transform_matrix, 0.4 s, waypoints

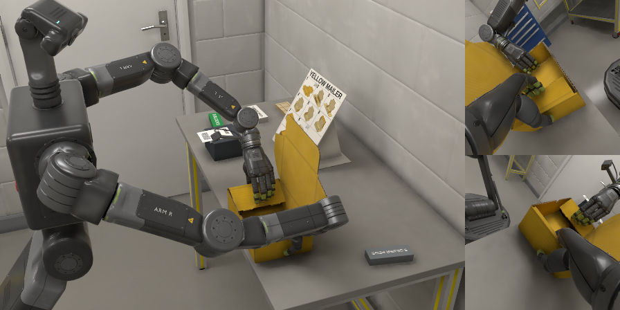R 533 -155 817, -3 4 -100, -40 92 5, 1, tips 23 54 117, 21 74 127, 3 65 126, -15 58 125, -30 93 108. L 514 81 863, 0 -8 -100, 1 100 -8, 58, tips 15 -10 125, 21 -83 125, 4 -83 125, -12 -83 122, -28 -86 110. Base. Camera 76 -1186 1802, 24 82 -51, 95 -30 -3
right matrix: -0.917 -0.398 -0.026 0.533 -0.399 0.916 0.039 -0.155 0.008 0.046 -0.999 0.817; gripper: 0.001; thumb: 0.023 0.054 0.117; index: 0.021 0.074 0.127; middle: 0.003 0.065 0.126; ring: -0.015 0.058 0.125; little: -0.030 0.093 0.108
left matrix: -1.000 0.006 -0.003 0.514 0.007 0.997 -0.083 0.081 0.002 -0.083 -0.997 0.863; gripper: 0.058; thumb: 0.015 -0.010 0.125; index: 0.021 -0.083 0.125; middle: 0.004 -0.083 0.125; ring: -0.012 -0.083 0.122; little: -0.028 -0.086 0.110
base: 0.000 0.000 0.000

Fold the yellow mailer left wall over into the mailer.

right matrix: -0.919 -0.394 -0.023 0.531 -0.395 0.918 0.039 -0.155 0.006 0.045 -0.999 0.804; gripper: 0.000; thumb: 0.023 0.079 0.096; index: 0.021 0.073 0.127; middle: 0.003 0.058 0.124; ring: -0.015 0.057 0.125; little: -0.030 0.095 0.107
left matrix: -1.000 0.007 0.002 0.515 0.007 0.999 -0.032 0.080 -0.002 -0.032 -0.999 0.856; gripper: 0.042; thumb: 0.015 -0.016 0.125; index: 0.021 -0.079 0.125; middle: 0.004 -0.081 0.126; ring: -0.012 -0.077 0.122; little: -0.028 -0.080 0.109
